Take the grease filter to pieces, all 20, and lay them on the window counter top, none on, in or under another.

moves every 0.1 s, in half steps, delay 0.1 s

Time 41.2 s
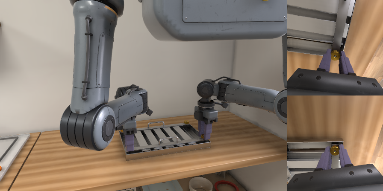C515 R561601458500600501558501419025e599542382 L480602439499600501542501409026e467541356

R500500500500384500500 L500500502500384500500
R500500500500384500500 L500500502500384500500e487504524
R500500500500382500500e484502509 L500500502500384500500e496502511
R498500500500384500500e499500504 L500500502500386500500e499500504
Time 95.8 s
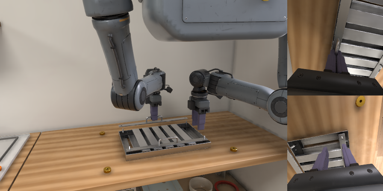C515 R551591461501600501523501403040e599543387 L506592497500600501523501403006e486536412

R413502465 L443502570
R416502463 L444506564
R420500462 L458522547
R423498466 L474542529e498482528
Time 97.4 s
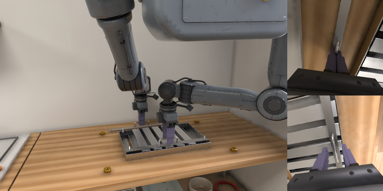C515 R521600448500600501523501403040e596544399 L492608513500600501523501403006e487527427

hold
R500500500500500500460 L500500502500500500534
R500500500
L500500500
hold
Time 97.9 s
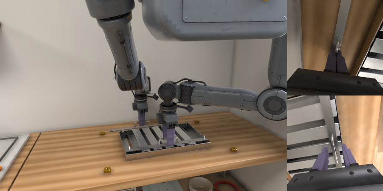C515 R521600448500600501523501403027e596544399 L492608514500600501523501403018e487526427

hold
hold
R500498500 L500496500
R500492500 L500474500500502500500
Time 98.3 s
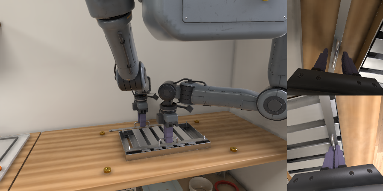C515 R521600448500600501523501403006e596544399 L492608513500600501523501403040e487526427

R500482500 L500452498500506500500
R498474502 L499450496500518500500
R500470502 L498460491500532500500
R502472498 L498472479500536500500
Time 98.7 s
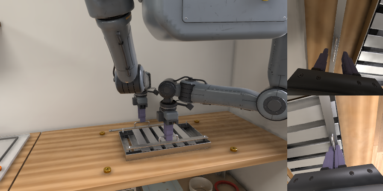C515 R521596448500600501523501403006e595544397 L492599513500600501513501401040e485530423

R505478493 L498482467498536500500
R513486486 L498492457498538500500
R518492481 L501498455500538500500
R526496472 L499502453500536500500
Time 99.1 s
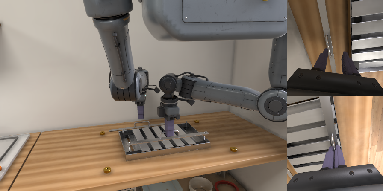C515 R523592446500600501523501403006e597544394 L492595506500600501484501401040e482535414

R529498465 L498504457500536500500
R532502463 L498502457500536500500
R531502465 L500502457500536500500
R531500465 L498504457498536500500
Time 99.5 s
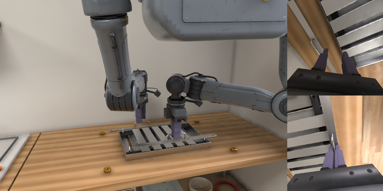C515 R529592439500600501523501403006e605543389 L492595496500600502457502410040e480539404

R529498465 L496506456498536500500
R529500467 L498504457500536500500
R526504471 L503502456500536500500
R521512478 L503502456500536500500
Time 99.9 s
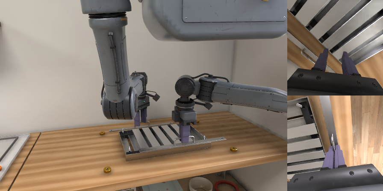C515 R536592431500600501523501403006e613541384 L492596486501600501434501425040e480542394

R515516487 L499504455500536500500
R510522492 L499502455500536500500
R505528495 L501500453500536500500
R500530498 L501502455498536500500
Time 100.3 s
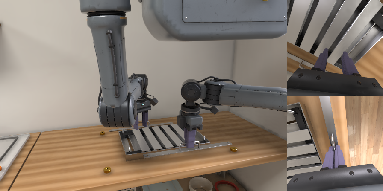C515 R539597428500600501523501403006e617540385 L492596476501600501415501447040e479543384

R496526497 L498504457498536500500
R498522498 L498502459500536500500
R500516498 L498502461500532500500
R500508500 L498502477500518500500
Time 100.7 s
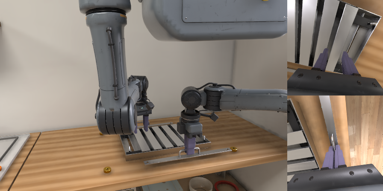C515 R539603427501600501523501403006e619540388 L492597466501600501404501472040e480544375

hold
hold
hold
R500504500 L500514500
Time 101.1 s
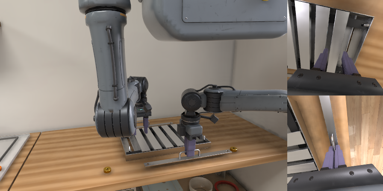C515 R539604428500600501523501403006e619540388 L492597464501600501403501477040e480544374

R500510502 L500526502
R502512502 L500532502
R502512500 L500532502
R500510500 L500528500
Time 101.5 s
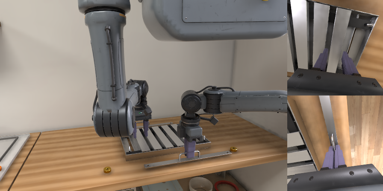C515 R539606428500600501523501403006e619540389 L492602465501600501403501477040e478544375

R500506500 L500520502
R502502500 L500510502
R502500500
hold
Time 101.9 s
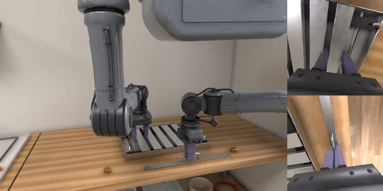C515 R539607428500600501523501403006e619540390 L492607465501600501403501477040e477544375

R500500500500500500534 L500500500500500500488
hold
hold
hold
hold
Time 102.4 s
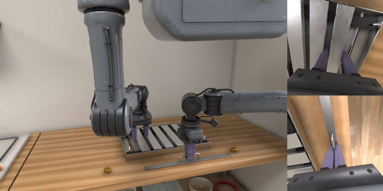C515 R539607428500600501523501403016e619540390 L492607465501600501403501477034e477544375

R500500500
hold
hold
R500496500 L500496500500500500490
R500474500500502500500 L500476500
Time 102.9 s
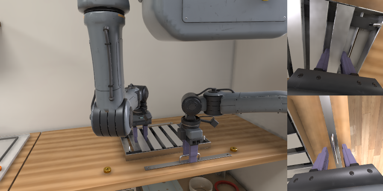C515 R539607428500600501523501403040e619540390 L492607465501600501403501477034e477544375

R500452502500506500500 L496458499
R500448502500518500500 L476458495
R499454506500530500500 L455466489
R500466518500536500500 L436480483
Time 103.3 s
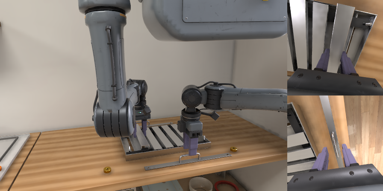C515 R539599428500600501517501401040e618540386 L490599465501600501403501477033e479544374

R502476531500538500500 L420492480
R502488539500536500500 L412498479
R502498541500536500500 L411500478500500502500e513498496
R501502545500536500500 L407502477e512500502
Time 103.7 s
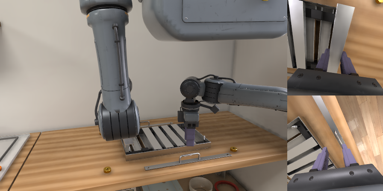C515 R540594435500600501485501401040e613541385 L471597460501600501403502477033e483543370

R499504547500536500500 L406502479
R499504547500536500500 L405500477
R499504547500538498500 L405498475
R499504545500538498500 L407496476
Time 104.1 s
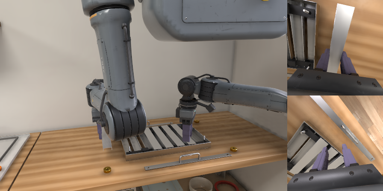C515 R540594445500600500458500409040e608542388 L450597455501600501403501477033e485543373

R501502545502536500500 L408496480
R501502545502536500500 L412498481
R500504543500536500500 L412500481
R497502544500536500500 L409500478
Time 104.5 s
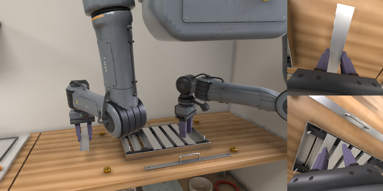C515 R540595456501600500434501425040e604543393 L430597450501600501403501477033e482544379

R499502545500536500500 L407502477
R502502543500536500500 L406508479
R504502542500536500500 L408514480
R502502541500536500500 L414524481
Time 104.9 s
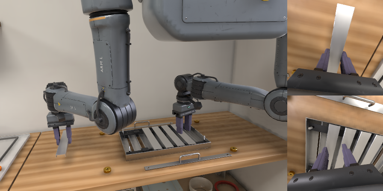C515 R540596465501600500416500446040e600544398 L409598445501600501403501477033e472543385

R500502541502536500500 L426532483
R500500541502536500500 L453536489
R503500537500532500500 L481534494
R502500523500518500500 L496522499
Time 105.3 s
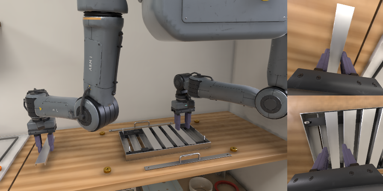C515 R540596474500600500404500472040e596544404 L395606442501600500403501477033e463542385

hold
hold
hold
R502516498 L502506500
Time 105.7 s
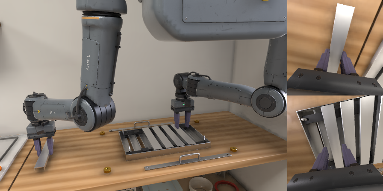C515 R540596476500600500403500476040e596544405 L395607442501600500403501477033e463542385

R501530496 L500512500
R499536496 L500514500
R498534498 L500514500
R500528500 L500510500
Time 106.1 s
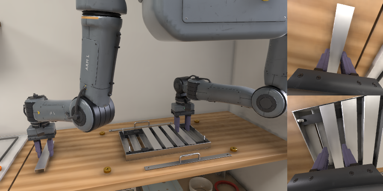C515 R540601476500600500403500476040e595544404 L395610442501600500403501477033e462542384

R502518500 L500508500
R500508500
hold
hold
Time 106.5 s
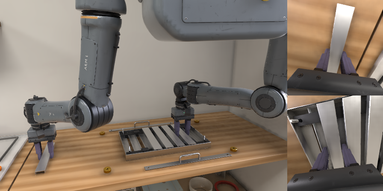C515 R540606475500600500403500476040e595544403 L395611442501600501403501477033e461542384

R502500500500500498488 L500500500500500500515
L500500500500500500507
hold
hold
